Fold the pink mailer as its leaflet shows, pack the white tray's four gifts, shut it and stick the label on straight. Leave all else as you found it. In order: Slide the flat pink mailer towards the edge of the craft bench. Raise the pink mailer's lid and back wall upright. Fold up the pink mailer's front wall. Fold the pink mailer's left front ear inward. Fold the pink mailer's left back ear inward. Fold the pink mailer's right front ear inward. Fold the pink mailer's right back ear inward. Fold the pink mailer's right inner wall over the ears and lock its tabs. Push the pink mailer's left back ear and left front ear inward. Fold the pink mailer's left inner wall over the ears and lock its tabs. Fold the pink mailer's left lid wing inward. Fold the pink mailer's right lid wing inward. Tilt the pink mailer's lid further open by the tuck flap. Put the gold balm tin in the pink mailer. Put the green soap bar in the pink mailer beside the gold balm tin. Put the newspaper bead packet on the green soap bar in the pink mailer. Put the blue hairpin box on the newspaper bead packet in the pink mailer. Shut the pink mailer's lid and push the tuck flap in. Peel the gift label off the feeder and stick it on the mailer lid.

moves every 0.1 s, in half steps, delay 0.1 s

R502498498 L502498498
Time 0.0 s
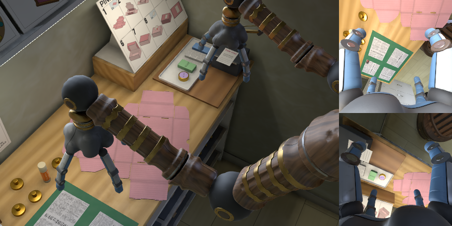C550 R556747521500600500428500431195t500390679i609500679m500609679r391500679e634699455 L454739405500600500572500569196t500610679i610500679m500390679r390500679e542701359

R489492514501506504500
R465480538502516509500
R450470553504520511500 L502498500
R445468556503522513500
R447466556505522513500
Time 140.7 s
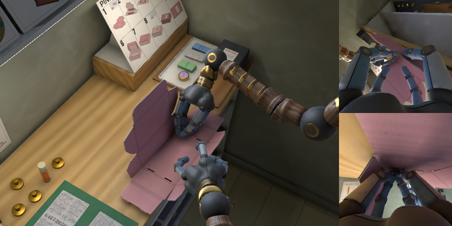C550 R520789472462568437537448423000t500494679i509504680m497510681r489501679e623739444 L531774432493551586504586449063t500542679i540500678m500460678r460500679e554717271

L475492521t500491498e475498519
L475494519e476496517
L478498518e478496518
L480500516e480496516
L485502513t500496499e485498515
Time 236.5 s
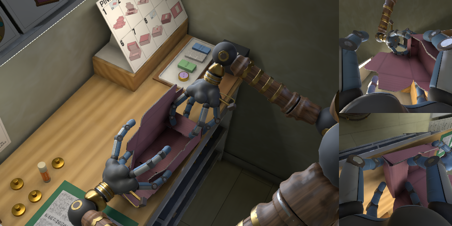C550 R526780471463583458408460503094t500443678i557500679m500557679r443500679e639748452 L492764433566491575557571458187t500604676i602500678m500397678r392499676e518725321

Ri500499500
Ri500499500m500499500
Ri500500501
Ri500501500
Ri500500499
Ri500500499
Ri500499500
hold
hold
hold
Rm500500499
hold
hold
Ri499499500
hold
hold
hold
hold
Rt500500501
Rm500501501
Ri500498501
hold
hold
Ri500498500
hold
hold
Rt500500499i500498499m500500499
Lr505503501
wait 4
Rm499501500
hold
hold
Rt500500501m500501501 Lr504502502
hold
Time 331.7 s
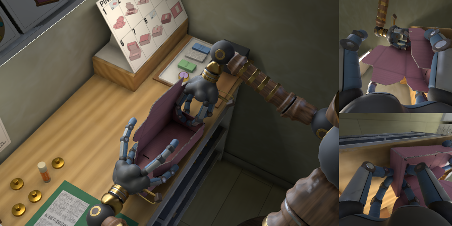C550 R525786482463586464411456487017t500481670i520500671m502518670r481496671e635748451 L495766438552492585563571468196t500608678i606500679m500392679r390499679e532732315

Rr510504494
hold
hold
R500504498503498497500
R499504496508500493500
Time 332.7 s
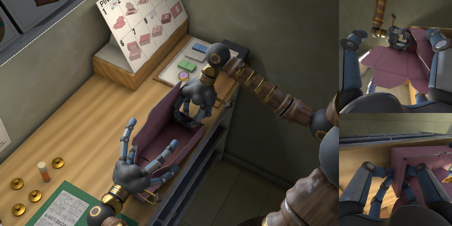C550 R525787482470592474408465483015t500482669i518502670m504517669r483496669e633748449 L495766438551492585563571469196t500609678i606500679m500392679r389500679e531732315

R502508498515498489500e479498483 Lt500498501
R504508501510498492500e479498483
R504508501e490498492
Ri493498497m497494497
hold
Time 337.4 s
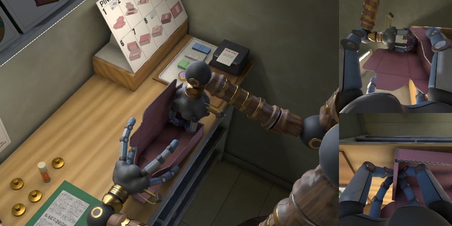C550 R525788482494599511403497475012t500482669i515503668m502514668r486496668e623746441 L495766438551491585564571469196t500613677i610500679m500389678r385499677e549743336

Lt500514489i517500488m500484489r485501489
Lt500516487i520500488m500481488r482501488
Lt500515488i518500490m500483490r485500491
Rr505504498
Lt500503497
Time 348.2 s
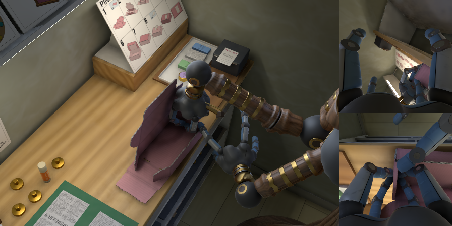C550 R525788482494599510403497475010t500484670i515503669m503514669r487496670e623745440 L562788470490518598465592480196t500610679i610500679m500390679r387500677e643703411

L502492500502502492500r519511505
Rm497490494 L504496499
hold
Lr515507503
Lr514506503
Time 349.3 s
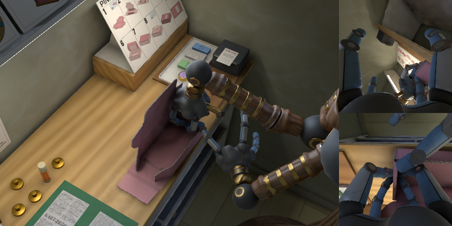C550 R525788482494599510403497475010t500484671i515503669m503514669r487496670e623746440 L561784470492509599468594489196t500610679i610500679m500390679r395507680e641705411

L512498513507502497500r505499502e499504496
Ri488495492 L510502512500502498500r504497501e496494509
L510504510r504496501e494490517
Rm496492496 L509508508496502499500r504496501e496494511
Rr510507495 L505512503494504499500r505495502e497500503
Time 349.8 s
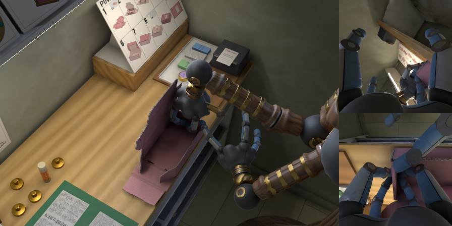C550 R525788483494599510403497474011t500483671i515502669m504514669r487496670e623746441 L563784472491504600469595493196t500610679i610500679m500390679r394507680e640705411

L504512501494504499500r506494503
L502512500495504497500r507495503
L503512503493504496500r509497503
L503510503492504498500
L503506503494504499500r511502504
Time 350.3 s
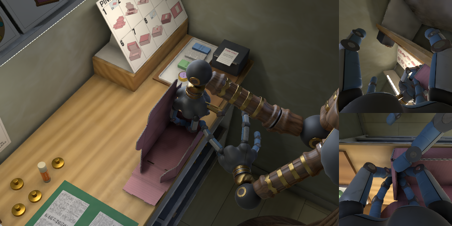C550 R525788483494599510403497474011t500483671i515502669m504513669r487496670e623746441 L563787472491509599469594488196t500610679i610500679m500390679r388495678e641705411

Lr512503505
Ri488497492m495493496r510506493 Lr513504505
Lr514505505
hold
L498498498503504497500r515506505
L493492492507504497500r515507505
L492490490507504497500r514508505
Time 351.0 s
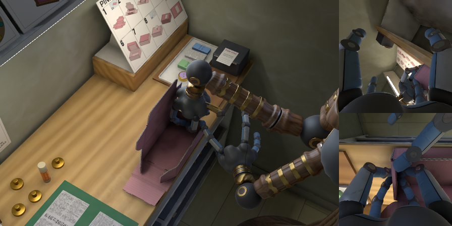C550 R525788483494599510403497474011t500483671i515502669m504514669r487496669e623746441 L563788472490510599469594487196t500610679i610500679m500390679r389495678e641705411

Rm495494497r510506494 L492490488509504498500r512509504e496520481
L495488487509502498500r508507503
L499484487509502498500r504506501
L500484492510500500500r500504500
L499484496510500500500r497501499
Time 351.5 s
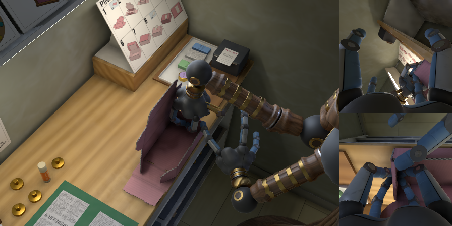C550 R525788483494599510403497474011t500483671i515502669m504514669r487496669e623746441 L562784470493503600469595495196t500610679i610500679m500390679r401504683e640708408

Lr491496497
Lr491495497
L500498498
hold
Rt500506496i487498492m495494498r510505494 Lr498499499
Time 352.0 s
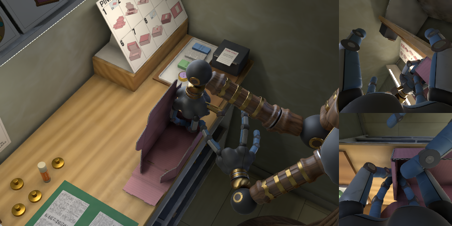C550 R525788483494599510403497474011t500483671i515502669m504514669r487496669e623746441 L561782470493499600469595499196t500610679i610500679m500390679r392501680e640709408

hold
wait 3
L503502505500506500500
L506504511500514500500
L509502514
L512502513498504500500
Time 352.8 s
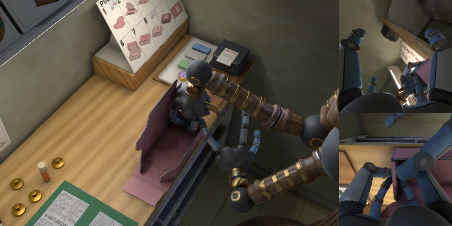C550 R525788483494599510403497474011t500483671i515503669m504514670r487496669e623746441 L562782471498499600469595501196t500610679i610500679m500390679r390500679e639711406

L508504510496502501500
L503508503494500501500
L502510498
L503510497496500499500
L501510496494500499500e499498506
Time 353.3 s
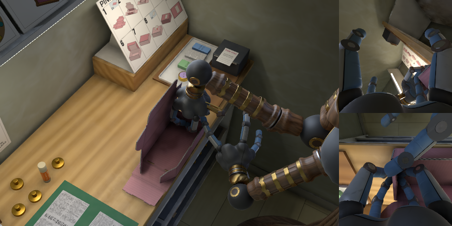C550 R525788482494599510403497474011t500483670i515503669m504514670r487496669e623746441 L564784474499502600469595498196t500610679i610500679m500390679r390500679e639711406

Ri487498491m494495498r510504494 L501510496494500499500e496496507
L501512496496500499500r502504501e494496511
L501512496496500499500e491494514
L501510496497500497500r504506502
Lr505507502
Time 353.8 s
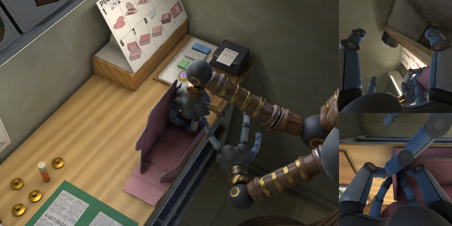C550 R525788482494599510403497474011t500483670i515503669m504514670r487496669e623746441 L564787473500506600467594494196t500610679i610500679m500390679r387493677e639710408

L500504498r506508502
Lr507509503
Rt500504497i489498493m494498499r507504496 Lr508510503
R500504498t500500501i496499497m494505503r500504500
R500502498t500497502i500499500m494510506r496504503 Lr508511503
R501500496t500494503i503498502m496511506r493503505 Lr508512503
Rt500493503i507498504m499506503r491503505 Lr509513503
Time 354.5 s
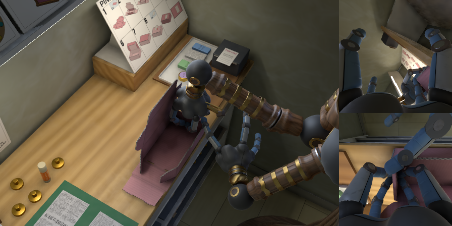C550 R525788483494599510403497474016t500482671i515503669m501519673r486497670e623746441 L564787473500507600466594493196t500610679i610500679m500390679r388493678e639710408

Rt500497503i507498506m501499500r494501504 Lr509514503
Rt500497503i507498505m501499499r498501502 Lr509515503
Rt500497502i505498503m501500500r499501501 Lr509516503
Rt500498502i503499502 Lr509516503
Rm500500501r499500501 Lr509517503
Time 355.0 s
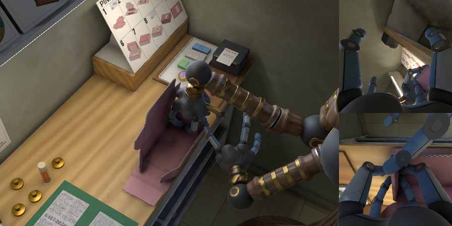C550 R525788482495599511403498475030t500475676i524501675m500524676r478500676e623746440 L564787473500507600465594494196t500610679i610500679m500390679r389495678e639709408

Ri502499501r499500501 Lr510518503
Ri501499500 Lr510519503
hold
Lr511519503
Ri500500501 Lr511519503
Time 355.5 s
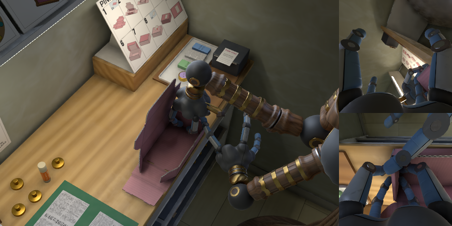C550 R525788482495599511403498475031t500474677i526500676m500525677r476500677e623746440 L564787473499506600465593494196t500610679i610500679m500390679r389498678e639709408

R498498498
Lr511519503
hold
Ri499500500 Lr512519502
Lr512520502
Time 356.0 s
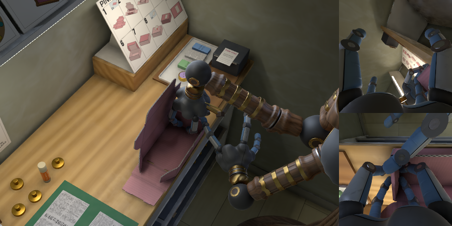C550 R525788482495599511403498475031t500474677i526500677m501525677r476500677e622746440 L564787473499506600464593494196t500610679i610500679m500390679r389499679e639709408

Lr512520502
hold
hold
hold
Lr512520502
hold
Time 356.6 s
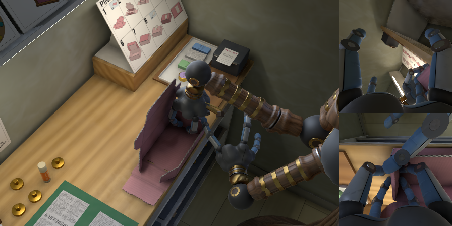C550 R525788482495599511403498475031t500474677i526500677m501525677r476500677e622746440 L564787473499506600464593494196t500610679i610500679m500390679r390500679e639709408

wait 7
Lr512520503
hold
hold
Lr513520502
hold
hold
hold
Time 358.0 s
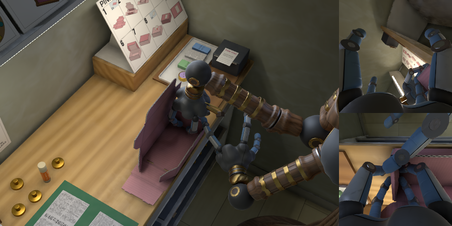C550 R525788482495599511403498475031t500474677i526500677m500525677r476500677e622746440 L564787473499506600464593494196t500610679i610500679m500390679r390500679e639709408

hold
hold
hold
hold
Lr513519502
hold
hold
Lr512519503
hold
hold
hold
hold
hold
hold
hold
hold
hold
hold
hold
hold
hold
hold
hold
Lr513519502
hold
hold
hold
hold
hold
hold
hold
hold
Lr512519503
hold
hold
hold
hold
hold
hold
hold
hold
hold
hold
Lr513519502
hold
hold
hold
hold
hold
hold
hold
Lr512519503
hold
hold
hold
Lr512519502
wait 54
Lr511519502
hold
hold
hold
hold
hold
hold
hold
hold
hold
hold
hold
hold
hold
hold
hold
hold
hold
hold
Lr511518502
hold
hold
hold
hold
hold
hold
hold
Lr512519503
hold
hold
hold
hold
hold
hold
hold
hold
hold
hold
Lr512518502
Rt500499501i501500500m500501501r499500501
Rt500495501i505500501m500506501r494500501
Rt500491501i509500501m500510502r489500502
Ri509500501m500510501r489500501
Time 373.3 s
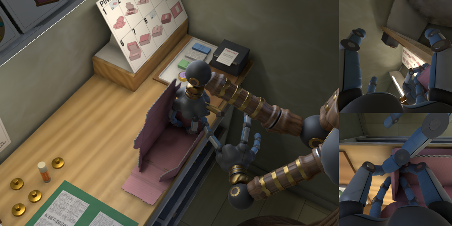C550 R525788482495599511403498475037t500471678i529500678m500528678r473500678e622746440 L564787473499506600464593494196t500610679i610500679m500390679r390500679e639709408

Rr493500501
R500498498t500498500
R500492500495498503500
R498484502486498509500 Lr512519502
R496480499483498511500
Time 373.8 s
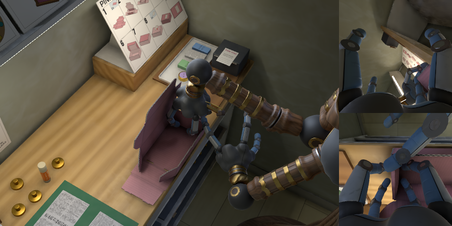C550 R525787482493599508404495474052t500464679i536500679m500536679r465500679e622746441 L564787473499506600464593494196t500610679i610500679m500390679r390500679e639709408

R493476494483498511500
R495472495484498509500
R498470498486498507500
R502472502484498509500
R503472505484498509500
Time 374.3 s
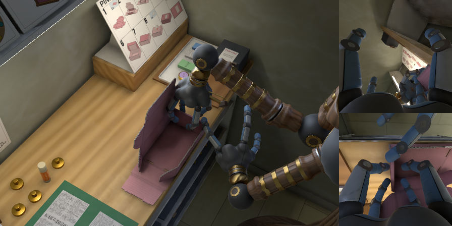C550 R523780481484598493405482474052t500464679i536500679m500536679r465500679e622745442 L564787473499506600464593494196t500610679i610500679m500390679r391500679e639709408

R506472509481498510500
R506474511481496510500
R506482511486498507500
Lr511519503
Rm499500500
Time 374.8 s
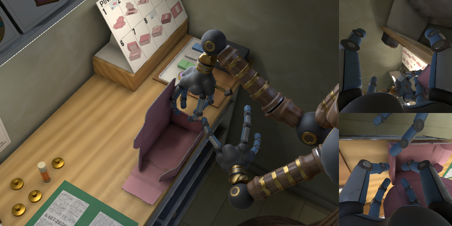C550 R525774484476595478407471476052t500464679i536500679m501536679r465500679e620745443 L564787473499506600464593494196t500610679i610500679m500390679r390500679e639709408

hold
Rt500501500i499500500m499499500r501500500
R499506494507500497500t500504500i496500500m500496500r505500500
R498516489516502491500t500504500m500496500
R499520487521504488500t500504500i495500500m500496500r505500500
R501522488523502487500t500504500i495500500m500495500r504500500 Lr512518502
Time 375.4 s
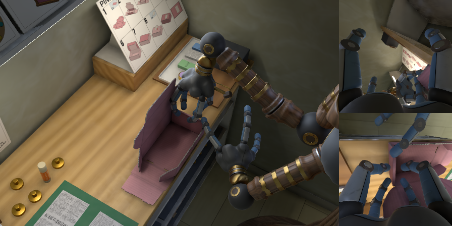C550 R524776483479596483407475475046t500467679i533500679m500533679r468500679e621745443 L564787473499506600464593494196t500610679i610500679m500390679r390500679e639709408

R502526490521502488500t500501499i498500499m500498499r502500499
R501528494516502491500t500507497i490500495m500489495r511500495 Lr512518502
R503520497511502494500t500499500i500501500m501500500r501500500
Rt500504499i493500498m500493498r507500498
Rt500509496i487500494m500487494r513500493
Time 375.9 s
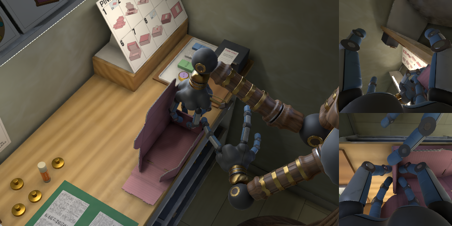C550 R525783482488599500404489474032t500473677i525500676m500525676r476500677e623746442 L564787473499506600464593494196t500610679i610500679m500390679r390500679e639709408

Rt500513494i481500491m500482491r519500490
Rt500507497i490500495m500490495r512501494
R498500498t500500501i500499501m499500501r502501500
R498504498r502502500 Lr511519502
R501506496t500501500i499498500m498499500r504502499
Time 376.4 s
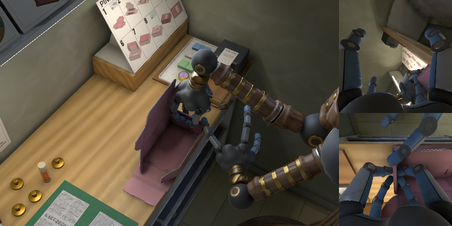C550 R525783482488599500404489474020t500478675i518501674m501518674r481499675e623746442 L564787473499506600464593494196t500610679i610500679m500390679r391500679e639709408

R501508496t500503498i497498498m498497498r506502497
R500510498t500504498i495498497m498495497r507502496
R500514498t500504498m497494497r508502496
R500514498i495497498
R500516498
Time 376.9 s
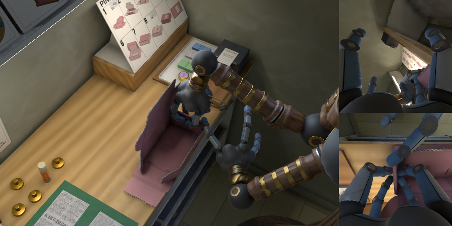C550 R525783482488599501404488474019t500479675i517501673m501518673r482499674e623746442 L564787473499506600464593494196t500610679i610500679m500390679r391500679e639709408

R500518498
R500520498i495499498m498494498r507502497
R500522498 Lr511518502
R500522498
hold
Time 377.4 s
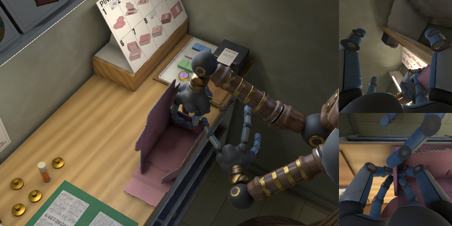C550 R525785482488599501404488474017t500480674i517503673m503517673r483497674e624746443 L564787473499506600464593494196t500610679i610500679m500390679r391500679e639709408

hold
Lr510518502
R501514496t500508496i487496493m497487492r514503492
Rt500512493i482496489m497482488r519503488e499500494
R501512496t500512493m497481488
Ri482496489r519503488
R498510498
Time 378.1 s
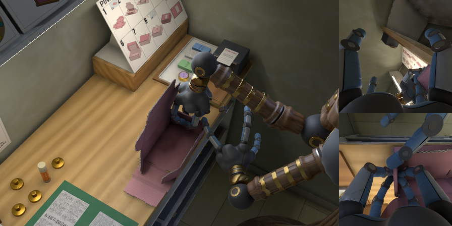C550 R525785482488599500404488474015t500481673i515504672m503516672r485497673e624746442 L564787473499506600464593494196t500610679i610500679m500390679r390500679e639709408

R498508498
hold
Ri486498491m497485491r515504490
hold
hold
R501508496
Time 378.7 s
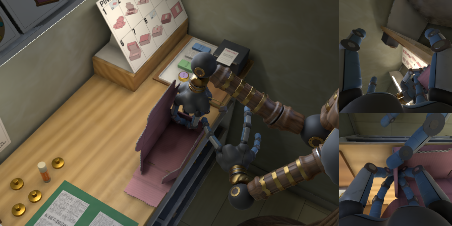C550 R525786482488599501404489474011t500483673i513503671m503514672r487496672e623746441 L564787473499506600464593494196t500610679i610500679m500390679r391500679e639709408

R501510496
R499512496 Lr509518502
R499514496
R499510496
R499506496t500507496i489498493m498488493r511503493
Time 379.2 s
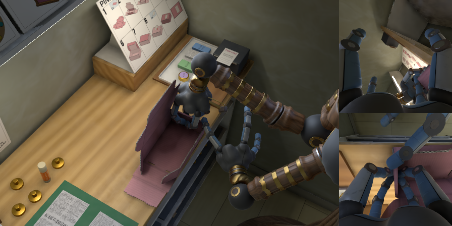C550 R525786482488599501404489474011t500483672i513503671m503514672r487496671e624746442 L564787473499506600464593494196t500610679i610500679m500390679r390500679e639709408

R499504496t500502499i496499498m499496498r504501498
R499502496500500498500t500499500i501500500m500501500r499500500 Lr509518501
R499504494512500492500t500499500i501500500m500501500
R498504491523500487500t500498500i501500500m500502500r498500500
R500502492519500490500t500498500i502500500m500502500r498501500
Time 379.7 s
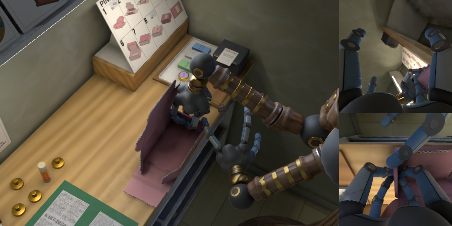C550 R525786482491599504404492473014t500482673i515503672m504516672r486496672e622746441 L564787473499506600464593494196t500610679i610500679m500390679r391500679e639709408

Rt500492502i508499502m499508502r490501502
Rt500483504i518498505m498516504r479503505
Rt500480505i518498505m497517505r478504506
Rt500489503i514498504m498513504r486503504
Rt500497502m499508503 Lr508518502
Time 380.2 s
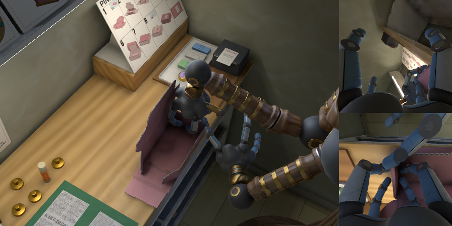C550 R525786482495599512404499473045t500465677i530502676m502530676r468498676e621745440 L564787473499506600464593494196t500610679i610500679m500390679r391500679e639709408

Ri504499501r498500501 L502502498501500488500
Ri502499501m499503501r499500501 L502496498502500488500
L500492500504500489500
Ri501500501 L500492500506500489500r508514501e497508493
L501490496506500491500r506513501e500508490
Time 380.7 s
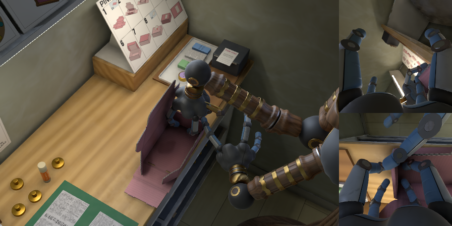C550 R525786482495599512404499473057t500462679i538500678m500538679r461500678e622745440 L564785473499504600465594496196t500610679i610500679m500390679r392506680e639709408

L504488491508500491500e498502498
L510490473r503508500e496494509
L515494458505500495500r501504500e498494508
L513496468r500501499e500498502
Lr498498499e500502500
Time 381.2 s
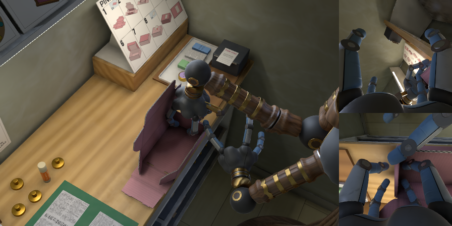C550 R525786482495599512404499473057t500462679i539500679m500538679r461500679e622745440 L566782469500499600467594501196t500610679i610500679m500390679r396514680e640709407

Lr496493499
R500500500 Lr495490499
Ri500499500 Lr496489499
Lr498492500
hold
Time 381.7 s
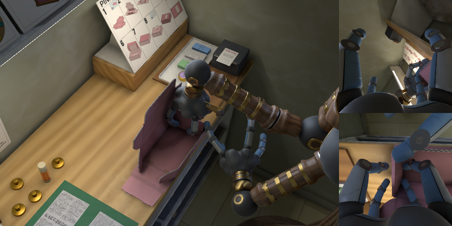C550 R525786482495599512404499473057t500462679i539501679m500538679r461500679e621745439 L567782468500499600469595501196t500610679i610500679m500390679r391504679e640709407

hold
hold
hold
hold
L498502512
